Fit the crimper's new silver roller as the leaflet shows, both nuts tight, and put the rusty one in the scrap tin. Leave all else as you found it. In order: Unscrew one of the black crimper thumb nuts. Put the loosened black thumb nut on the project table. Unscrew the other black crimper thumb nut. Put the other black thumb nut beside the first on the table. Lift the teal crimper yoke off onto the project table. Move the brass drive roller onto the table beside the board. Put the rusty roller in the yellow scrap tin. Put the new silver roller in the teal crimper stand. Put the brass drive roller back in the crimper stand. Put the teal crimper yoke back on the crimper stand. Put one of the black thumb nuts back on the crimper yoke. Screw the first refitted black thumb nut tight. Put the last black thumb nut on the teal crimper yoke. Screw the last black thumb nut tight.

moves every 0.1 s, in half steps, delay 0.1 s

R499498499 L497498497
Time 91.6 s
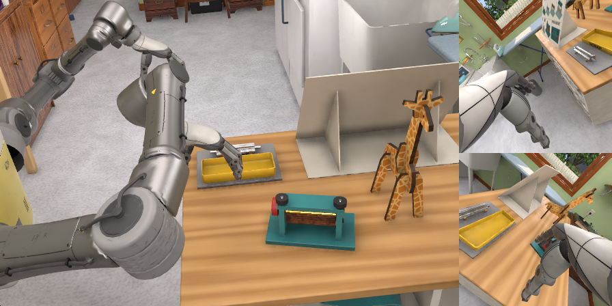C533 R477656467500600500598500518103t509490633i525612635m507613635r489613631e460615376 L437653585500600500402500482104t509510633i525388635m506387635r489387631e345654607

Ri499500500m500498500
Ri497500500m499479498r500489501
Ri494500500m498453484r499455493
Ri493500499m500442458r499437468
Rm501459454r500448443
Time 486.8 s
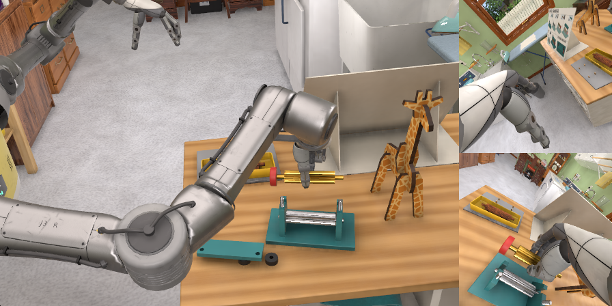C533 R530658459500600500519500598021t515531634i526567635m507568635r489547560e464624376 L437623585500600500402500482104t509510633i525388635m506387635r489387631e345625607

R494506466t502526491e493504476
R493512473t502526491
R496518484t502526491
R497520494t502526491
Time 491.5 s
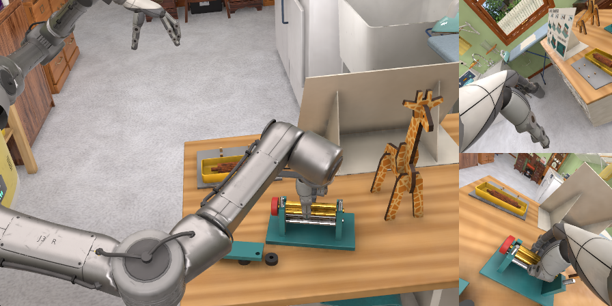C533 R530673453495600501520500598021t515531634i526568636m506569635r489547560e462632373 L437623585500600500402500482104t509510633i525388635m506387635r489387631e345625607

Rt499525492
Rt499525492
Rt499525492
R497496497t499525491
Rt499525491
Rt499525491
Rt499525491
Rt499524492i498485495m500490496
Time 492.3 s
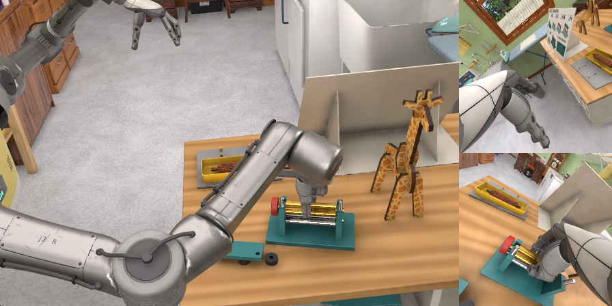C533 R530673453495600501520500598021t515531634i526568636m506569635r489547560e462632373 L437623585500600500402500482104t509510633i525388635m506387635r489387631e345625607

R497498497t499512497i499493498m500495498
Rt500499500i499500500m499500500
Ri500501500m500501500
hold
Rt500499500i500501500m500501500
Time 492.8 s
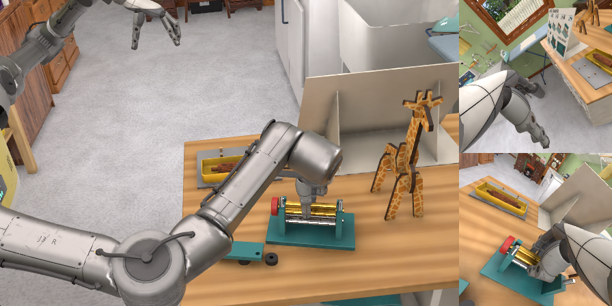C533 R530673453495600501520500598025t515529634i526570636m507571635r489547560e461632373 L437623585500600500402500482104t509510633i525388635m506387635r489387631e345625607

hold
Rt499495500i500505500m500505500r500499501
Rt499493500i500509499m500508500r500498505
Rt499492500i500510499m500509500r500497507
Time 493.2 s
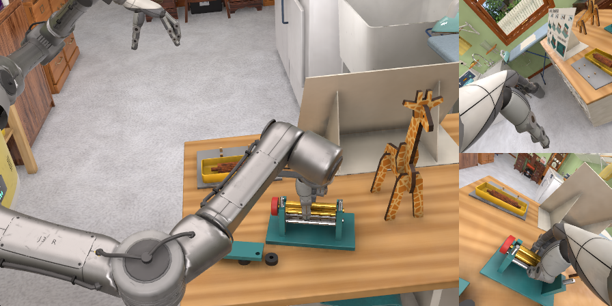C533 R530673453495600501520500598034t514525634i526575636m506576635r489546562e461632373 L437623585500600500402500482104t509510633i525388635m506387635r489387631e345625607

Rt499495500i500506499m500505500r500497507
Rr500499506
hold
hold
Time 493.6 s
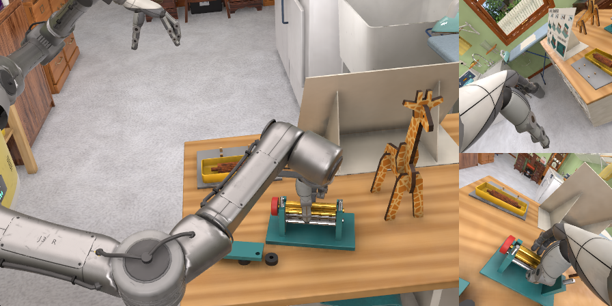C533 R530673453495600501520500598044t514520634i526581635m506581635r489543570e462632373 L437623585500600500402500482104t509510633i525388635m506387635r489387631e345625607

Rr500500501
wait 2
R500490497t500499500i500502500m500502500
R499482496t499495500i500505500m500506500
R497470497500500497500t499493500i500507500m500508500
